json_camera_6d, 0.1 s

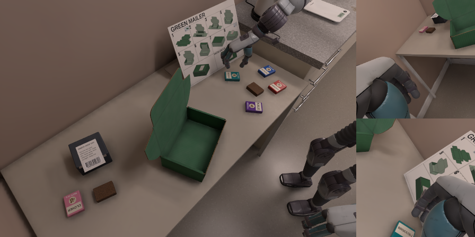R 276 -263 1105, 0 59 81, -100 -1 1, 46, tips 21 25 153, 30 91 154, 5 92 155. L 386 296 617, -8 59 80, 99 -5 13, 47, tips 21 -25 153, 30 -91 155, 6 -92 155. Base. Camera 1628, 0 -59 -81
{"right": {"position": [0.276, -0.263, 1.105], "rotation": [-0.013, 0.807, -0.590, -1.000, -0.010, 0.008], "gripper": 0.046, "thumb": [0.021, 0.025, 0.153], "index": [0.030, 0.091, 0.154], "middle": [0.005, 0.092, 0.155]}, "left": {"position": [0.386, 0.296, 0.617], "rotation": [-0.123, -0.803, 0.583, 0.990, -0.055, 0.133], "gripper": 0.047, "thumb": [0.021, -0.025, 0.153], "index": [0.030, -0.091, 0.155], "middle": [0.006, -0.092, 0.155]}, "base": [0.000, 0.000, 0.000]}

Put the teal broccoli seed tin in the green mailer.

{"right": {"position": [0.276, -0.255, 1.119], "rotation": [-0.021, 0.807, -0.590, -1.000, -0.017, 0.013], "gripper": 0.051, "thumb": [0.021, 0.021, 0.153], "index": [0.030, 0.095, 0.154], "middle": [0.005, 0.095, 0.155]}, "left": {"position": [0.386, 0.296, 0.617], "rotation": [-0.123, -0.803, 0.583, 0.990, -0.055, 0.133], "gripper": 0.047, "thumb": [0.022, -0.024, 0.153], "index": [0.030, -0.091, 0.155], "middle": [0.006, -0.092, 0.155]}, "base": [0.000, 0.000, 0.000]}
